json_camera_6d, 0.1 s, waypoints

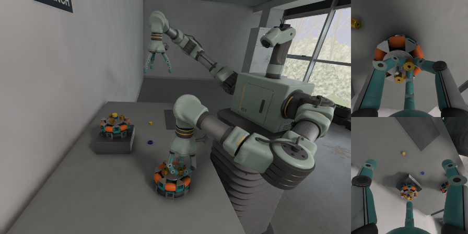R -111 -271 950, -7 91 41, 41 40 -82, 142, tips 0 -82 147, 71 41 147, -71 41 147. L 18 193 606, -7 91 40, 81 29 -51, 19, tips 0 17 146, 16 -9 146, -15 -8 146. Base. Camera 513, 7 -91 -41
{"right": {"position": [-0.111, -0.271, 0.950], "rotation": [0.911, -0.108, 0.398, 0.406, 0.401, -0.821], "gripper": 0.142, "thumb": [0.000, -0.082, 0.147], "index": [0.071, 0.041, 0.147], "middle": [-0.071, 0.041, 0.147]}, "left": {"position": [0.018, 0.193, 0.606], "rotation": [0.585, -0.290, 0.758, 0.808, 0.290, -0.513], "gripper": 0.019, "thumb": [0.000, 0.017, 0.146], "index": [0.016, -0.009, 0.146], "middle": [-0.015, -0.008, 0.146]}, "base": [0.000, 0.000, 0.000]}

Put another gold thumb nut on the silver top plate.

{"right": {"position": [-0.111, -0.271, 0.950], "rotation": [0.911, -0.110, 0.397, 0.407, 0.398, -0.823], "gripper": 0.142, "thumb": [0.000, -0.082, 0.147], "index": [0.071, 0.041, 0.147], "middle": [-0.071, 0.041, 0.147]}, "left": {"position": [0.018, 0.192, 0.606], "rotation": [0.581, -0.293, 0.759, 0.810, 0.291, -0.508], "gripper": 0.028, "thumb": [0.000, 0.022, 0.146], "index": [0.020, -0.011, 0.146], "middle": [-0.019, -0.010, 0.146]}, "base": [0.000, 0.000, 0.000]}
